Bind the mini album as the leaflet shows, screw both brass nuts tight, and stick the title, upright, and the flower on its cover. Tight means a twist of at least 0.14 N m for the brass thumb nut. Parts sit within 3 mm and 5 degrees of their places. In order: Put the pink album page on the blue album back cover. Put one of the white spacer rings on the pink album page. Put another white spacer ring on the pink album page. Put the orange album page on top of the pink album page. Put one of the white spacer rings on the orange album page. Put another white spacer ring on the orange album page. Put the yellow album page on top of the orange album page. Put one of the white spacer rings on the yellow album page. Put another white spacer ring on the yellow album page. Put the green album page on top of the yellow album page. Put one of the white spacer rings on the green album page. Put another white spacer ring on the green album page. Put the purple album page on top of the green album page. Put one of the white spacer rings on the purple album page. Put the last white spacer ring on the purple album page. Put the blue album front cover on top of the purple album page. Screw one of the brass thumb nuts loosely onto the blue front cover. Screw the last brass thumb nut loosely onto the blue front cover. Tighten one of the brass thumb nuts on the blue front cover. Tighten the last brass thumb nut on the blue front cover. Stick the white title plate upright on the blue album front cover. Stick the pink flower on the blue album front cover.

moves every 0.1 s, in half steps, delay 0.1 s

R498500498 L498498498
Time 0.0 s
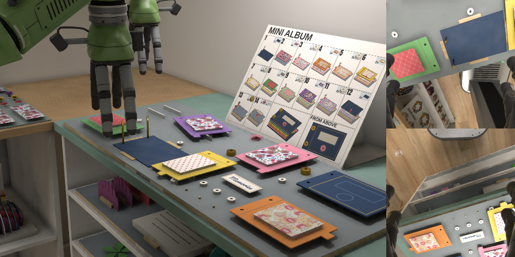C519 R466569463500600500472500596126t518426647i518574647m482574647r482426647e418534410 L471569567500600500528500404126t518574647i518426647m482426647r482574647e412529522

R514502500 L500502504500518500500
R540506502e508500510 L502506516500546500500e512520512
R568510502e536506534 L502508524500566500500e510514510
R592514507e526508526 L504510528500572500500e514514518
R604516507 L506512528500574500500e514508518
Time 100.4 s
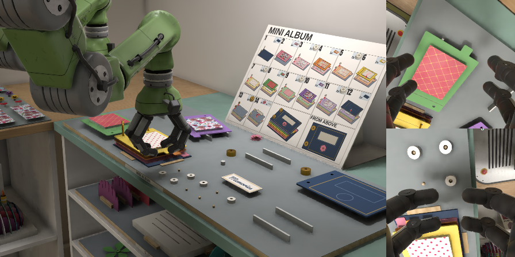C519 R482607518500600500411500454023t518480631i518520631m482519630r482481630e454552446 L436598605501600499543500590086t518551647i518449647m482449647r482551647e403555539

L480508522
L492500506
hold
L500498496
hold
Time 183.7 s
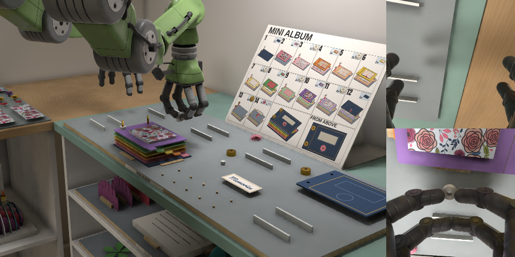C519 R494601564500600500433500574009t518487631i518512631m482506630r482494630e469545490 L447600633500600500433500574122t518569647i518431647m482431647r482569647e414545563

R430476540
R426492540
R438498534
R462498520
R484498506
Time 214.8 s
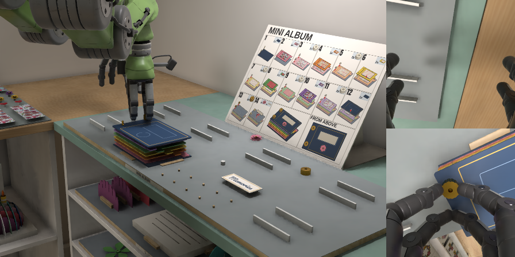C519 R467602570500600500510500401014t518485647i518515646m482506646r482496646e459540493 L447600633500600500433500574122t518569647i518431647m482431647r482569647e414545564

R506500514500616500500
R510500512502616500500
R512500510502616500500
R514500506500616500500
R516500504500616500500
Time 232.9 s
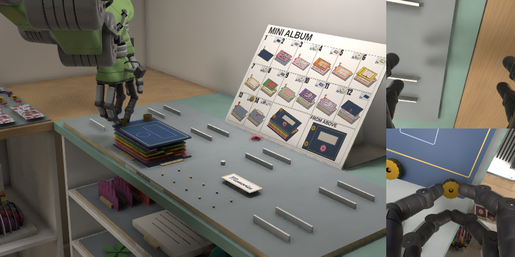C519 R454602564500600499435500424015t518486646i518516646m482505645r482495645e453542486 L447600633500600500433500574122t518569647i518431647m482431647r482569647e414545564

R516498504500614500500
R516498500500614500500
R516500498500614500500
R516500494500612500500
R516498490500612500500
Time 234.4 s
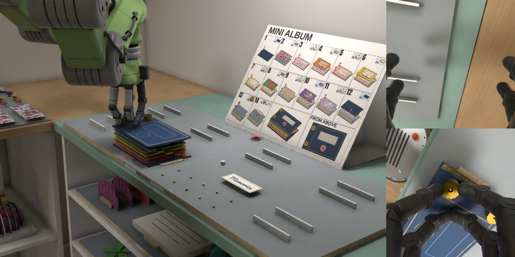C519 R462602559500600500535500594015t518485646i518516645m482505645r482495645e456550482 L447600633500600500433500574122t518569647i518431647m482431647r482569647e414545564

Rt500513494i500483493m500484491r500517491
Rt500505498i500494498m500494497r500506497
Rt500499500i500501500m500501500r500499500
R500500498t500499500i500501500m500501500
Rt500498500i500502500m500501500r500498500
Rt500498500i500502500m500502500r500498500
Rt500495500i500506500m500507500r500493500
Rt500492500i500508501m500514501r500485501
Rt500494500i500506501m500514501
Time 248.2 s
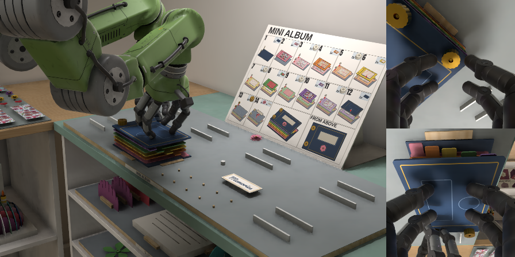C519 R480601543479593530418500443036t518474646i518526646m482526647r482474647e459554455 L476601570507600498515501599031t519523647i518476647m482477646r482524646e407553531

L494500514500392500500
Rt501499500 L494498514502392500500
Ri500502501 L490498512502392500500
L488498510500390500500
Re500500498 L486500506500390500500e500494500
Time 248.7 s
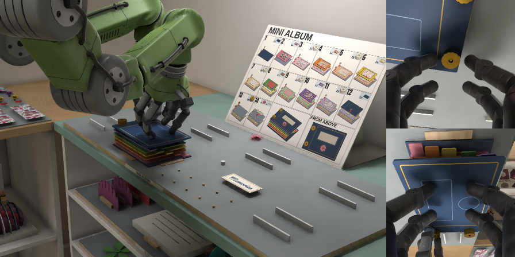C519 R480601543479593530418500443036t519474646i518526646m482526647r482474647e459554455 L475601574505600506425500566031t519523647i518476647m482477646r482524646e407550530

L486500504500390500500e500494500
L484500502500392500500e498494498
Re498500498 L482498500500392500500e498486500
L482500494500390500500
L484498492500390500500
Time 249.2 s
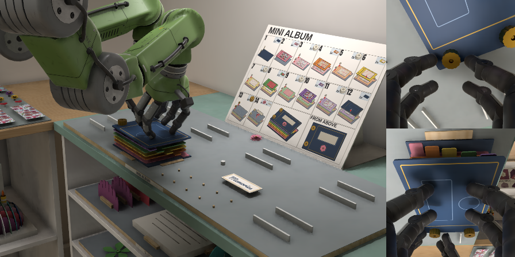C519 R480601543479593530418500443037t519474646i518526647m482526647r482474647e459553455 L471601575498600507404500473031t519523647i518476647m482477646r482524646e407547530

L486498490500392500500
L488500488500392500500
L492500484500390500500
L494498482500390500500
Rt499501501 L498498482500392500500
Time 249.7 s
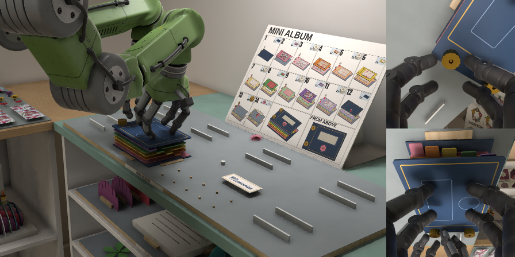C519 R480601543479593530418500443037t519474646i518526647m482526647r482474647e459553455 L468601572493600502471500404031t519523647i518476647m482477646r482524646e406542530

L500500484500392500500e502490500
L502500484500390500500
L506498484500390500500
L510498486500390500500
Rt500499499 L510500490500398500500
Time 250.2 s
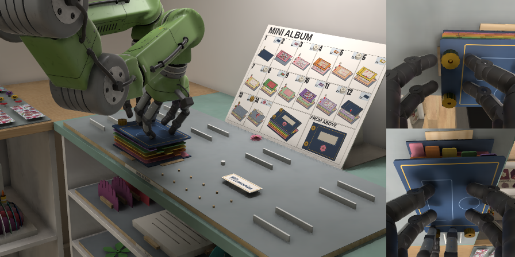C519 R480601543479593530418500443036t518475647i518526647m482526647r482474647e459554455 L469601567494600495565500424031t519523647i518476647m482477646r482524646e406538530

Ri500501501 L506500494500434500500
L502498498
hold
hold
Lt500497500i500504500m500502500r500498500
Ri500502501 Lt500494500i500506500m500504500r500492500
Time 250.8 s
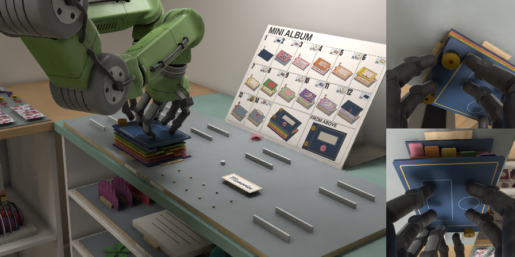C519 R480601542479593530418500443036t518474646i518526647m482526647r482474647e459554455 L470601566497600493589500454031t519523647i518476647m482477646r482524646e406535530

Lm500504500r500494500
Lt500494500i500506500m500504500
Lt500496500i500505500m500504500r500495500
Lt500499499m500504500
Lt500500499i500501499m500504500r500497500
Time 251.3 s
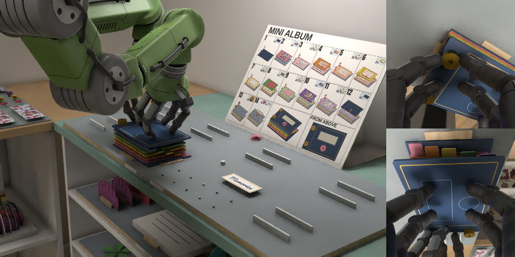C519 R480601542479593530418500443036t518474646i518526647m482526647r482474647e459554455 L470601566497600493589500454018t519517647i518483647m482482646r482516646e406535530

Lt500493497i500510496m500507497r500494497
Lt500486495i500519492m500515494r500486493
Lt500481492i500526488m500521490r500479489
Lm500516492r500483492
L498498498500506500500t500483493m500511495r500489495
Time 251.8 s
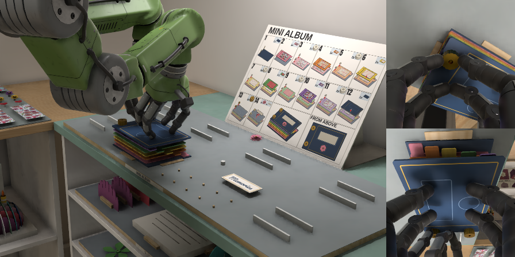C519 R480601542479593530418500443036t518474646i518526647m482526647r482474647e459554455 L470602566497600493589500454015t519515646i518484646m482494642r482505642e406535530

L494498502500544500500t500484494i500523490m500509496r500491496
L488498506500584500500t500485495i500521491m500508497r500492497
Re500500498 L488498510500606500500t500486494i500520491m500506497r500494497e500522500
Ri500503501 L490500512500608500500t499488495i500518493m500505498r500495498
L494500514502610500500t499490496i500515494m500502499r500498499
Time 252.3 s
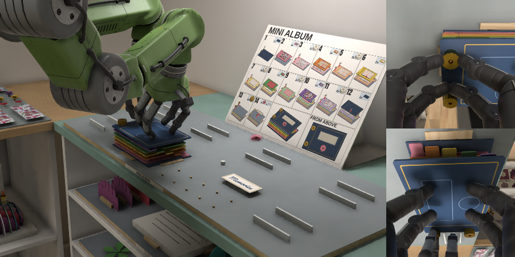C519 R480601543479593530418500443036t518474646i518526647m482526647r482474647e459554455 L468601568494600496547500412015t519515647i518484647m482493643r482505642e406538530

L496498514502610500500t499491497i500513495m500501500r500500501
Ri500502501 L500498514500608500500t500492497i500512496m500499500r500501501
L502500514500608500500
L506500514500610500500i500511496m500499500r500501500
L508498512500610500500t500493497m500499500
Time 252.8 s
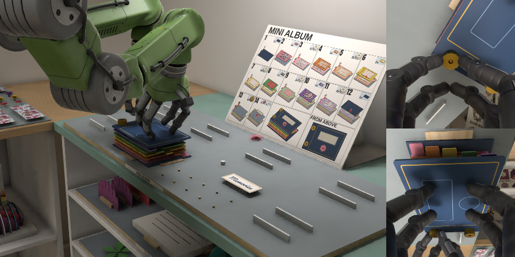C519 R480601543479593530418500443037t518474646i518526647m482526647r482474647e459553455 L468602572494600504451500413016t518515647i518484647m482492643r482507643e406542530

L512500510500610500500i500510496r500501500
L514500508500610500500t500492497i500511496
L514498504500610500500t500490496i500513495m500502499r500498499
L514498500502608498500t500488496i500516494m500505498r500495498
L514500498502608498500i500517494m500506498r500494498
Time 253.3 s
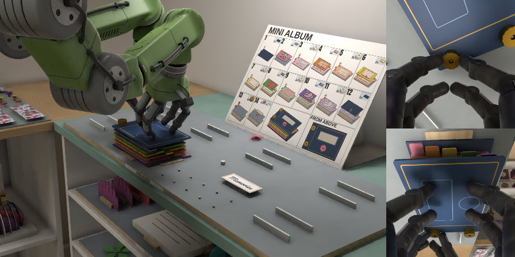C519 R480601543479593530418500443037t518474646i518526647m482526647r482474647e459553455 L472602575499600507400500494016t519516647i518484647m482492643r482507643e407546530

L514500494500610500500t500488495r500495498
L514500492500610500500i500516494m500503499r500497499
L512500488500610500500t500490496i500514494m500501499r500499499
L510498486500610500500t500491497i500512495m500499500r500501500
Ri500501500 L506500484500608500500t500492497i500512496
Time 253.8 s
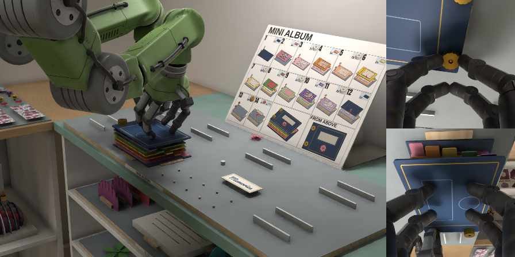C519 R480601543479593530418500443037t518474646i518526647m482526647r482474647e459553455 L475602573506600504441500581015t519515647i518484647m482492643r482506643e407549530

L504500484500608500500
L500498482500610500500t500491497m500501500r500499500
L498500482500610500500t500490496i500513495m500502500r500498499
L494500482500610500500
Ri500501501 L490500484500608500500
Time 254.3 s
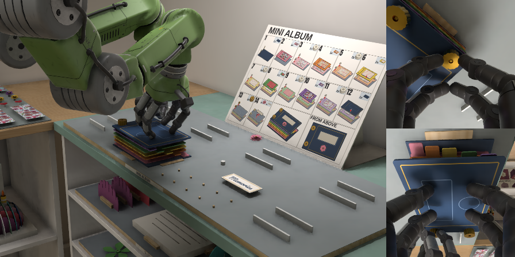C519 R480601543479593530418500443037t518474646i518526646m482526647r482474647e459554455 L476602569507600497536500593016t519515647i518484647m482492643r482507643e407551531

L488498486500608500500t499491497i500512496m500501500r500499500
L486500490500610500500
L486500492500602500500i500511496m500499500r500501500
L490500496500564500500t500492497
Li500510496m500498500r500501500
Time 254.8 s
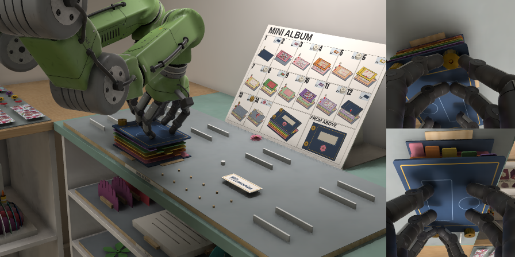C519 R480601543479593530418500443037t518474646i518526646m482526647r482474647e459554455 L473602566502600493597500525016t518516647i518484647m482492644r482507643e407553531

L498500498500504500500i500509497r500501501
Ri500501501 Li500511496m500499500e506514504
Lt500491496i500512495m500502499r500498499
Li500513495m500503499
hold
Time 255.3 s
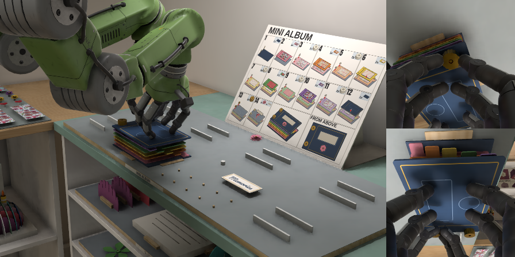C519 R480601543479593530418500443037t518474646i518526647m482526647r482474647e459554455 L473602566501600493598500521016t519516647i518484647m482492643r482507643e407554531

Lt500493498i500510497
Lt500497499i500503499m500499500r500500501
Lt500501500i500499500r500501500
Lt500501500i500499500m500497500r500502500
Lt500502500i500498500m500497500r500503500
Lt500502500i500498500m500496501r500504501
Lt500506499i500494499m500493501r500509501
Ri500501501 Lm500491502r500511502
Lt500504500i500496500m500491502r500511502
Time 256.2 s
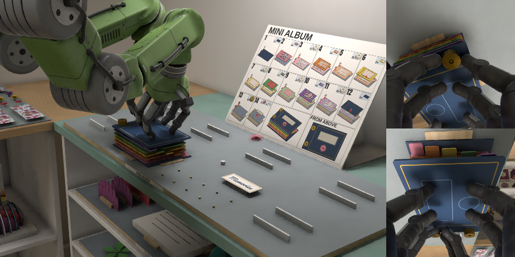C519 R480601543479593530418500443036t518474646i518526647m482526647r482474647e459554455 L473602566501600493598500521023t519520647i518481647m482487644r482511644e407554531

Lm500493502r500508502
Lm500495502
hold
hold
L506498502500456500500e502502502
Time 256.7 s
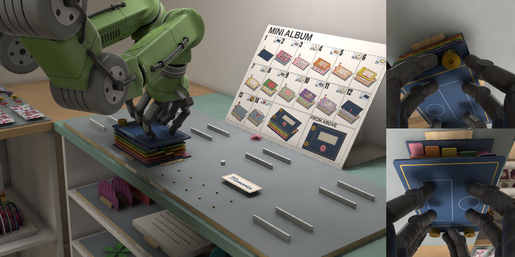C519 R480601543479593530418500443036t518474646i518526647m482526647r482474647e459554455 L473602566501600493598500521031t519524647i518477647m482477647r482523646e407554531

L512496504500412500500
L512498506500392500500
L510500508500390500500
L508500512500390500500
L506498514500392500500
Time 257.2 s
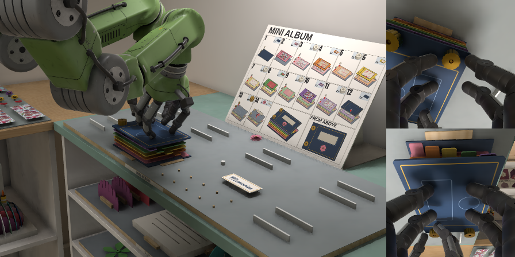C519 R480601543479593530418500443036t518474646i518526647m482526647r482474647e459554455 L476602568506600496552500585031t519524647i518477647m482477647r482523646e407553531

L502498514500392500500
Re500500498 L500500514500390500500e498500498
L496500514502390498500
L492500514502390500500
L490498510500392500500
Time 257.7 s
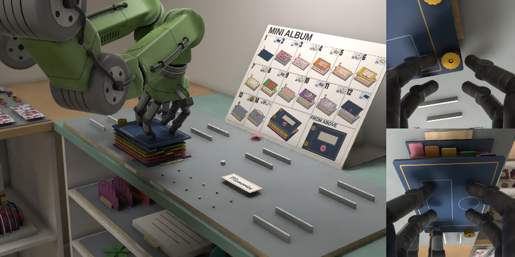C519 R480601542479593530418500443036t518474646i518526647m482526647r482474647e459554455 L476602572507600503456500590031t519524647i518477647m482477647r482523646e407552531

L488498510500392500500
Ri500502501 L486498508500392500500
L484500504500390500500
L484498502500390500500
L484500498500390500500
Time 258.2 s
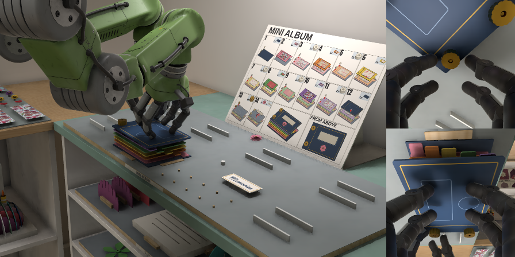C519 R480601542479593530418500443036t518474646i518526647m482526647r482474647e459554455 L472602575501600507401500512031t519524647i518477647m482477647r482523646e407548530

Re500500498 L484498496502390500500e500492500
L484500492502392500500
L488498490500392500500
L488500486500390500500
L490500484500390500500
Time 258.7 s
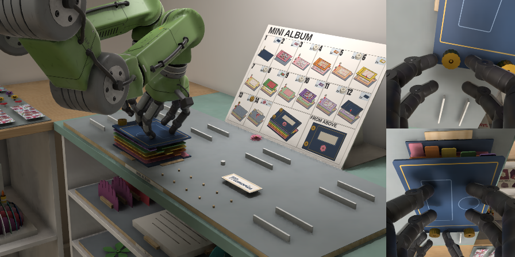C519 R480601542479593530418500443036t518474646i518526647m482526647r482474647e459553455 L468602573494600505436500423031t519524647i518477647m482477647r482523646e406545530

L494498484500392500500
L498498484500390500500
Ri500503501 L500500484500390500500e500484500
L502500484500390500500e500490500
Ri500503500 L506498484500390500500
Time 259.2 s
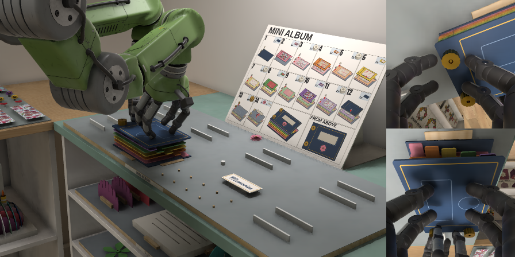C519 R480601542479593530418500443036t518474646i518526647m482526647r482474647e459553455 L468602569493600498530500405031t519524647i518477647m482477647r482523646e406539530

L510498486500390500500
L510500488502398500500
L506500494502436500500
Rt501500501 L502498498500476498500
hold
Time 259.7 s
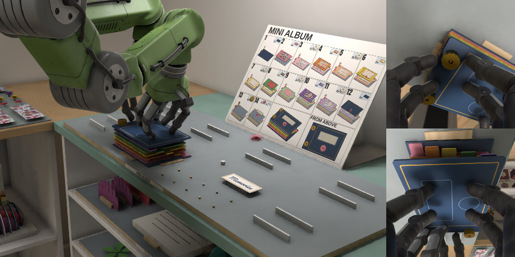C519 R480601543479593530418500443037t518474646i518526646m482526647r482474647e459553455 L470602566496600494589501454031t519524647i518477647m482477647r482523646e407536530

hold
Ri500502501
Lt500497500i500503500m500503500r500498501
Ri500502502 Lt500495500i500505500m500505500r500496501
Lt500495500i500505500m500505500
Lt500495500i500505500m500505500r500494500
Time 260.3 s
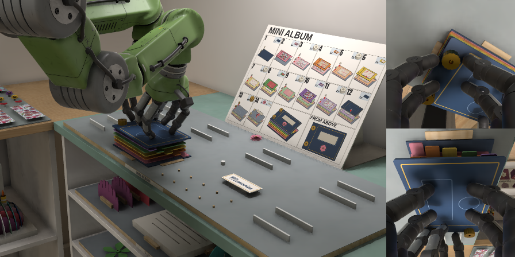C519 R480601543479593530418500443036t519474647i518526647m482526647r482474647e459553455 L470602567497600494589500454025t519520647i518480647m482480647r482521647e406535530

Ri500502501 Lt500495500i500505500m500505500r500494500
Lt500497499i500505499m500505499r500495498
Lt500492496i500513495m500512495r500488495
Rt500500499 Lt500486494i500521491m500519491r500481491
Lt500484493i500523489m500520491r500480491
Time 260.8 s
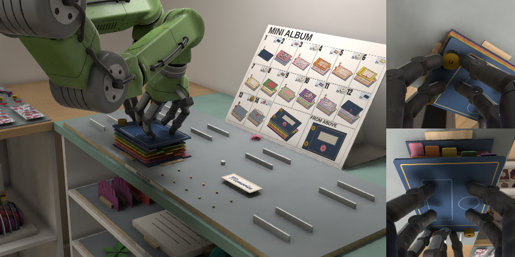C519 R480601542479593530418500443036t519474647i518526647m482526647r482474647e459553455 L470602566497600493589500454016t519516646i518484646m482490644r482510644e406536530

Lt500483493i500524489
Lm500513494
hold
Lt500485494i500522490m500512494r500488494
L498498498500506500500i500521491m500510495r500489495
L494498502500544500500t500486494r500490495
Ri500501500 L490498506500584500500t500486495i500520492m500509496r500490496
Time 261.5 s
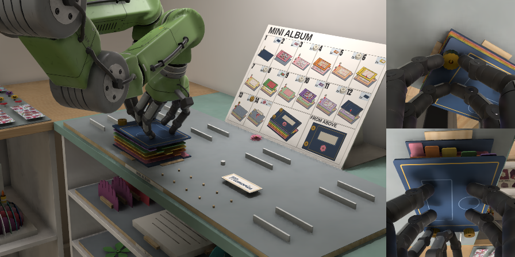C519 R480601542479593530418500443036t519474646i518526647m482526647r482474647e459553455 L470602567496600494586500450015t519515646i518485646m482495643r482506643e406536530

L488498508500606500500t500487495i500519492m500508496r500491496
Re498500498 L490498512502608500500r500492496e500524500
L494498514502610500500t499489495i500518493m500507497r500493497
L496498514500610500500t499490496i500516494m500505498r500494498
Rt500500501 L500498514500610500500i500515494m500504498r500495498
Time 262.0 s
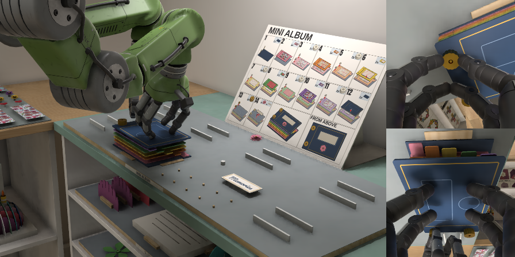C519 R480601542479593530418500443036t519474646i518526646m482526647r482474647e459553455 L467602570493600500509500400015t519515646i518484647m482494643r482506643e406540530

L502500514500608500500t500491496i500514494m500504498r500496498
L506500514500608500500t500491497i500513495m500503499
Ri500501501 L508498512500610500500t500492497m500503499r500497499
L510498510502610500500t500491497
L512500508502608500500
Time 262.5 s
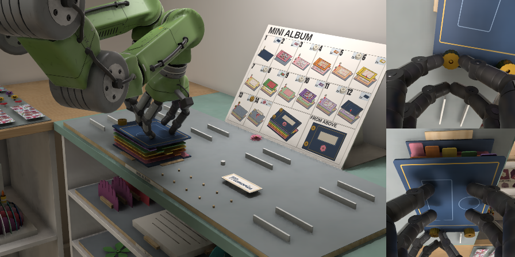C519 R480601543479593530418500443036t519474647i518526646m482526647r482474647e459553455 L469602574496600505421500439016t519516647i518484646m482493643r482506643e406544530

L514500504500610500500
L514498500500610500500
Rt499499500i500501501 L514498498500610500500t500492497i500512496m500502499r500498499
L514500494500610500500i500511496
L514500492500610500500m500501499
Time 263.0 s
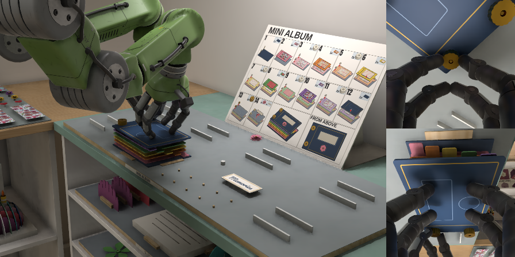C519 R480601543479593530418500443036t518474647i518526647m482526647r482474647e459553455 L473602574502600507406500534016t519516647i518484647m482493643r482507644e406548530

L512498488500608500500t500493497r500499499
Rt501500500 L510500486500608500500
L508500484500610500500t500492497m500502499r500498499
L504498484500610500500t499490497i500513495m500504499r500496499
L500498482500610500500t499489495i500516493m500507497r500493497
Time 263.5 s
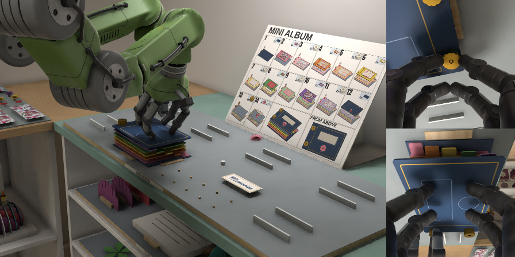C519 R480601543479593530418500443037t519474647i518526647m482526647r482474647e459553455 L476602571507600502477500597016t519516646i518484646m482493643r482507643e407550530

Rt500501500 L498500482500610500500
L494500484498608500500t500490496i500515494m500505498r500495498
L492498484498608500500i500514495r500496498
Ri500501500 L490498486500610500500t500488496i500516494m500507497r500493497
Rt500500499 L486498490500610500500
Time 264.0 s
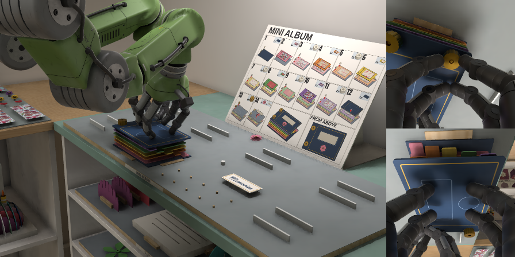C519 R480601543479593530418500443036t519474647i518526647m482526647r482474647e459553455 L475602567505600495570500572016t519516646i518485646m482494643r482506643e407552531

L486500492500602500500
L490500496500564500500t500489496i500515494m500505498r500495498
L496498498500524500500t500491496i500514494m500504498r500496498
Rt500500501 Li500513495m500503499r500497499
Lt500492497i500512496m500502499r500498499
